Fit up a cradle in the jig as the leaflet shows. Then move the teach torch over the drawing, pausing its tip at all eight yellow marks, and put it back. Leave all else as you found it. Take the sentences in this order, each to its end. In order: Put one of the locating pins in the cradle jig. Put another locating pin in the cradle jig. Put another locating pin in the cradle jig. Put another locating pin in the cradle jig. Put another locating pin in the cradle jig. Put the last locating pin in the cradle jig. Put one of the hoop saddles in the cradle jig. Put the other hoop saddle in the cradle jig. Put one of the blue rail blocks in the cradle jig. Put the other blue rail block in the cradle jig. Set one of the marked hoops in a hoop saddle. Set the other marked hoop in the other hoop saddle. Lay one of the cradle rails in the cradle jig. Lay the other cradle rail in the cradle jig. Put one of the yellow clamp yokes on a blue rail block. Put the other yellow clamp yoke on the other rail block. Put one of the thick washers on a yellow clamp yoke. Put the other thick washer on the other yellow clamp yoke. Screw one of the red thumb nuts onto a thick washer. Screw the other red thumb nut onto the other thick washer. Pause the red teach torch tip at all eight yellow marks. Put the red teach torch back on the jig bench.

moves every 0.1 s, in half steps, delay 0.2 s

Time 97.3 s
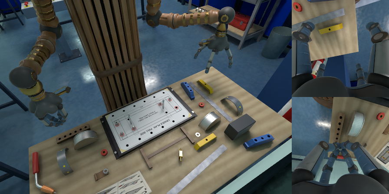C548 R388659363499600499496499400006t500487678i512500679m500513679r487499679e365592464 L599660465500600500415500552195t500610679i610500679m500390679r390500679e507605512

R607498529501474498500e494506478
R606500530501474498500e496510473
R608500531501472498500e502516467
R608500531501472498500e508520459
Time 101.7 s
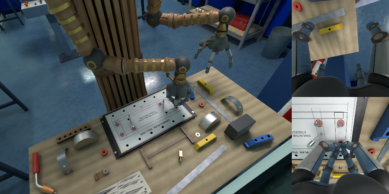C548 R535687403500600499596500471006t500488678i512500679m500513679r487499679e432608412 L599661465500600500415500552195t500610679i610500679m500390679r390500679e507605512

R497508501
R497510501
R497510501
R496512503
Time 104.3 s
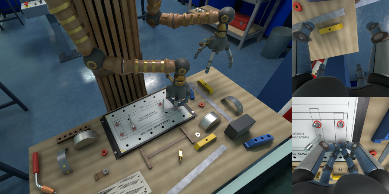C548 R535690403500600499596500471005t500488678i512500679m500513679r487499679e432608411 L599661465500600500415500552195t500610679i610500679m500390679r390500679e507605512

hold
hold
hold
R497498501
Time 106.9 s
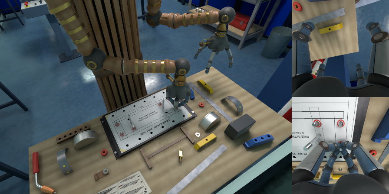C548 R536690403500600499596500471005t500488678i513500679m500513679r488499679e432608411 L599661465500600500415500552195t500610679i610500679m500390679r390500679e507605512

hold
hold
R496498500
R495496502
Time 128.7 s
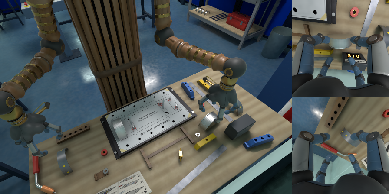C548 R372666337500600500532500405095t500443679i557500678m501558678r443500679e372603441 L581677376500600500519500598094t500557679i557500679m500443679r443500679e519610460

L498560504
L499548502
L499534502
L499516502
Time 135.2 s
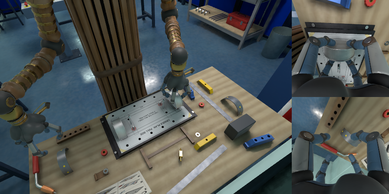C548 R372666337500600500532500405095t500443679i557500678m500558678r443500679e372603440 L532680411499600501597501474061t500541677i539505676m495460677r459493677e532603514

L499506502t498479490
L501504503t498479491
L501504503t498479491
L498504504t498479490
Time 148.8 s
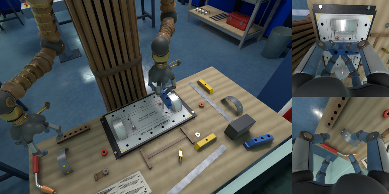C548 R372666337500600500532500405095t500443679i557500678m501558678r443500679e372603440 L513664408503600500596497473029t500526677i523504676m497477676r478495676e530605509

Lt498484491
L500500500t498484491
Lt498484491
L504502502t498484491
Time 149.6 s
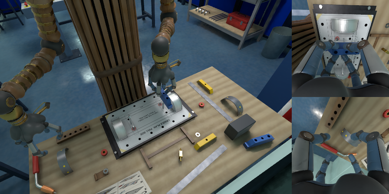C548 R372666337500600500532500405095t500443679i557500678m501558678r443500679e372603440 L513664408503600500596497473029t500526677i524504676m497477676r478495676e530605509

L501506503t498484491
L501510503t498484491
L501498503500500500500t498484491
Lt498484491m517522486r522520486
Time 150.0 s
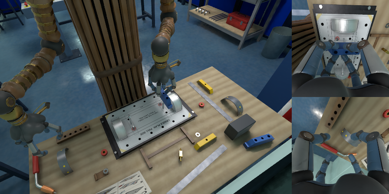C548 R372666337500600500532500405095t500443679i557500678m501558678r443500679e372603440 L513664408503600500596497473029t500525676i524504676m497477676r478495676e530605509

Lt498484491
Lt498484491
Lt498484491
Lt498484491
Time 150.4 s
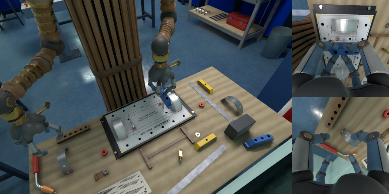C548 R372666337500600500532500405095t500443679i557500678m501558678r443500679e372603440 L513664408503600500596497473029t500526677i524504676m497477676r478495676e530605509

Lt498484491
L501500503500496500500t498484491
L502502501500494500500t498484491
L503502499t498484491
L503504499501498498500t498484491
Lt498484491
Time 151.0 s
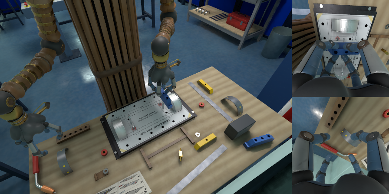C548 R372666337500600500532500405095t500443679i557500678m501558678r443500679e372603440 L513664408503600500597497475029t500526677i524504676m497477676r478495676e530605509

L503502504t498484491
L500504504t498484491
Lt498484491
Lt498484491
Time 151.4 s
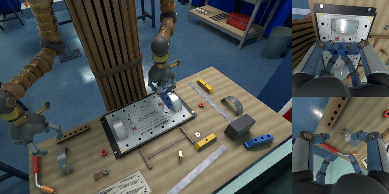C548 R372666337500600500532500405095t500443679i557500678m501558678r443500679e372603440 L513664408504600500597496476029t500526677i524504676m497477676r478495676e530605509

L499504502t498484491
L498504499t498484491
L501504498t498484491
L502504501t498484491
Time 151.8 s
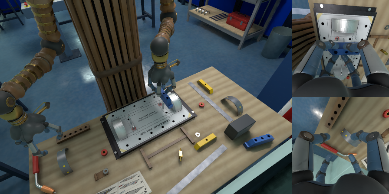C548 R372666337500600500532500405095t500443679i557500678m501558678r443500679e372603440 L513664408504600500597496476029t500526677i524504676m497477676r478495676e530605509

Lt498484491
L501508503t498484491
L501512503t498484491
L502516501t498484491
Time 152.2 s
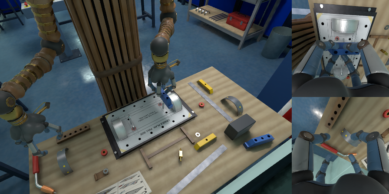C548 R372666337500600500532500405095t500443679i557500678m501558678r443500679e372603440 L513664408504600500597496476029t500525676i524504676m497477676r478495676e530605509

L502496501t498484492r522520487
Lt500485492i477496486m502522486r522506487
hold
Li478494487m503521487r523506486
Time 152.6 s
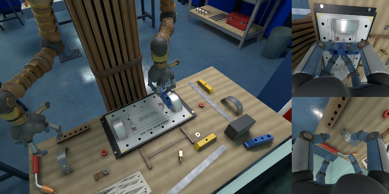C548 R372666337500600500532500405095t500443679i557500678m500558678r443500679e372603440 L513664408504600500597496476029t500526677i523505676m497477676r478494676e530605509

hold
Li480492489m505520489
hold
L499502502
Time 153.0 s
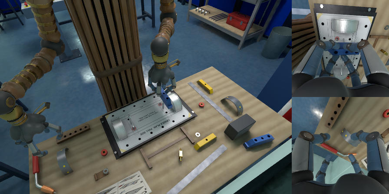C548 R372666337500600500532500405095t500443679i557500678m501558678r443500679e372603440 L513664408504600500597496476028t500525677i522507675m496478675r478493676e530605509

Li480491489r523509487
hold
L501502503
hold
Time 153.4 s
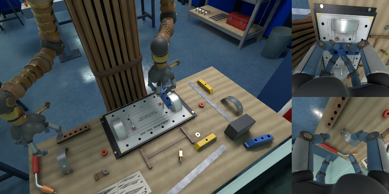C548 R372666337500600500532500405095t500443679i557500678m501558678r443500679e372603440 L513664408504600500597496476028t500525676i523506675m496478676r479493676e530605509

hold
Li480490489m506520489r523510487
hold
Lr523511486
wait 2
L501494503501500503500
L501488503i480489489m507520489r523512486
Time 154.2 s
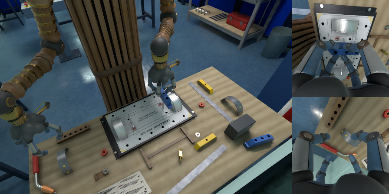C548 R372666337500600500532500405095t500443679i557500678m501558678r443500679e372603440 L513664408504600500597496476028t500525676i523506676m496478676r479493676e530605509

L502488501
hold
hold
Lt500484491i480488489m508520489r523513485
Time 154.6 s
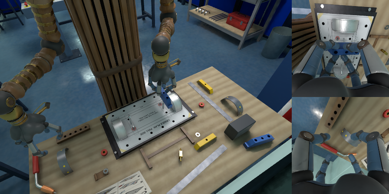C548 R372666337500600500532500405095t500443679i557500678m501558678r443500679e372603440 L513663408503600501597497476028t500525676i523506676m496478676r479493676e530605508

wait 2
L500496504
hold
Li480487489r523514485
L501498503
hold
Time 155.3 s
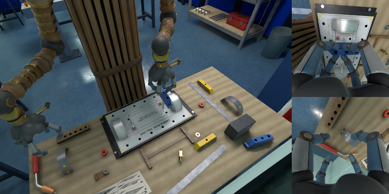C548 R372666337500600500532500405095t500443679i557500678m501558678r443500679e372603440 L513663408503600501597497476028t500525676i523506676m497478676r479493676e530605509

L501498503498502499500
L499498502497512501500t499484491i480486489m509520489r524515485
L498500499499516502500
L500504500499510502500
L501508503
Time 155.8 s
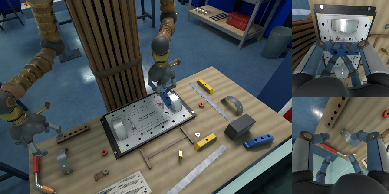C548 R372666337500600500532500405095t500443679i557500678m501558678r443500679e372603440 L513663408503600500596497472028t500525676i523506676m497478676r479493676e530605509

L501508503
L501510503t499484491i480486489r524516485
L501514503
L502496501
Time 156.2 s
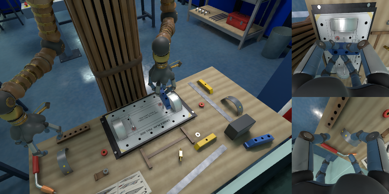C548 R372666337500600500532500405095t500443679i557500678m500558678r443500679e372603440 L513664407502600500595498468028t500525676i523506676m497478676r479493676e531605509

Lt499485492i480485489m510520488r523518485
hold
L501498503
hold
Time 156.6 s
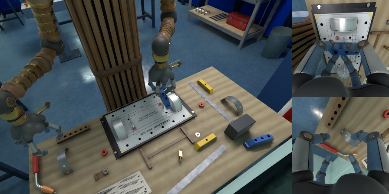C548 R372666337500600500532500405095t500443679i557500678m501558678r443500679e372603440 L513664407502600499595498468028t500525676i523505676m497478676r479493676e531605509

Lt499484491
L501500503500498500500
L502500501500492500500
L502502501500488500500
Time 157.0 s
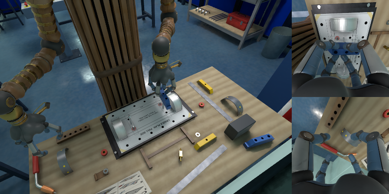C548 R372666337500600500532500405095t500443679i557500678m500558678r443500679e372603440 L513664407502600500595498468028t500525676i523505676m497478676r479493676e530605509

L502502501500486500500t499484491i480484488m511519489r524518484
L503502499500488500500
hold
hold
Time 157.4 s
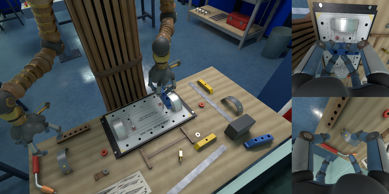C548 R372666337500600500532500405095t500443679i557500678m500558678r443500679e372603440 L513664407502600500597498477028t500525676i523505676m497478676r479493676e529605509

Lt499484491i480483488r524519484
L503502504
L501502503
L499502502
hold
L500504500
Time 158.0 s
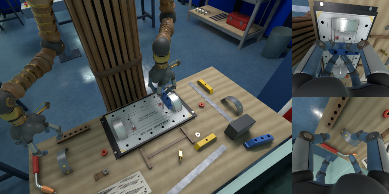C548 R372666337500600500532500405095t500443679i557500678m501558678r443500679e372603440 L513664407502600500598498478028t500525676i523505676m497478676r479493676e529605509

L501504498
hold
L502504501
L503506504t499484491i480482488m512519489r524520484
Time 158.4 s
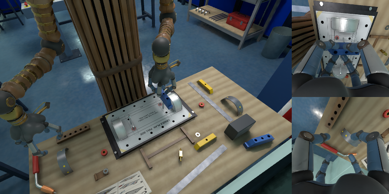C548 R372666337500600500532500405095t500443679i557500678m501558678r443500679e372603440 L513664407502600500598498478028t500525676i523505676m497478676r479493676e529605508

L503510504
L502514501
L502496501500500500500
Lt500486493i478495487m503522487r521507488
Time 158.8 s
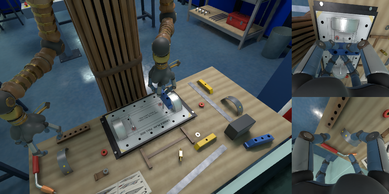C548 R372666337500600500532500405095t500443679i557500678m500558678r443500679e372603440 L513665407502600500598498478028t500525676i523505676m497477676r479493675e529605509

L502500501
hold
hold
Lt500485492i480492488m504520488r522508487
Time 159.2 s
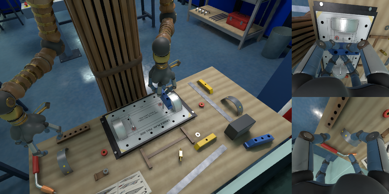C548 R372666337500600500532500405095t500443679i557500678m501558678r443500679e372603440 L513664407502600500598498478027t500525676i522507676m496478676r479492676e529605509

hold
L500502500500498500500
L500502500500496500500
L501502498500496500500
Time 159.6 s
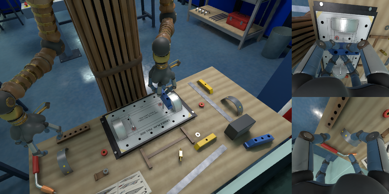C548 R372666337500600500532500405095t500443679i557500678m501558678r443500679e372603440 L513664406502600500598498479027t500525676i522507675m496478675r479492675e529605508

Li480491489r522509487
L502502501
L503502504
hold
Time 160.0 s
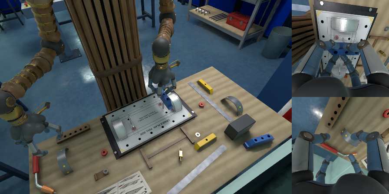C548 R372666337500600500532500405095t500443679i557500678m501558678r443500679e372603440 L513664406502600500598498480027t500525676i522507675m496478675r479492675e528606508

L502502505
L500502504i480490489m505520489r522510487
L498502504
L497502501
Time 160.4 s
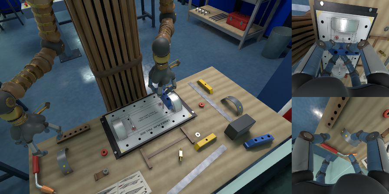C548 R372666337500600500532500405095t500443679i557500678m501558678r443500679e372603440 L513664406502600500598498480027t500525676i522507676m496478675r479492675e529605508

L500502500
L502502501i480489489r523511486
L503504504
L503508504
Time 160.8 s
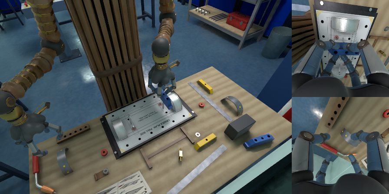C548 R372666337500600500532500405095t500443679i557500678m501558678r443500679e372603440 L513664406502600500598498480027t500525676i522507676m496478676r479492675e529605508

L501508503
L498506504
L497508505
L500508504
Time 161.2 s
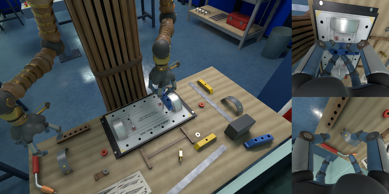C548 R372666337500600500532500405095t500443679i557500678m500558678r443500679e372603440 L513667406502600500598498480027t500525676i522507676m496478676r479492675e529605508

L500508504
L500508504t500484491i480488489m506520489r523512486
L499508502
L499506502
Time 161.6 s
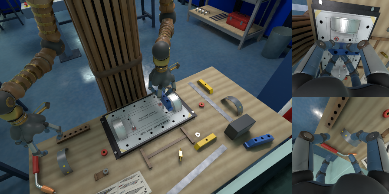C548 R372666337500600500532500405095t500443679i557500678m501558678r443500679e372603440 L513669406502600500598498480027t500525676i523506676m496478676r479492675e529605509

L501510503
L501512503
L501508503
L501508503i480488489r523514486
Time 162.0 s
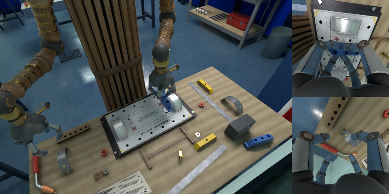C548 R372666337500600500532500405095t500443679i557500678m501558678r443500679e372603440 L513671406502600500598498480027t500525676i523506676m496478676r479492675e529605509

L502510501
L502510501
L502510501
L502512501
